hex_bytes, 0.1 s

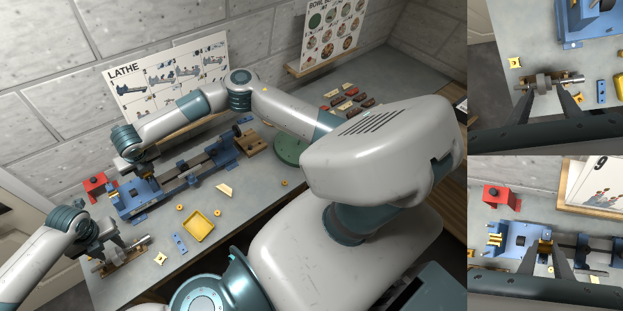R -303 745 448, -14 97 22, 82 -1 57, 31. L -382 820 200, 0 100 0, 82 0 57, 54. Base. Camera 926, 1 82 58, 100 -1 0

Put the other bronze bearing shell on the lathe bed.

7FB7FB812800800800D6F8007F8817800800800947800800800
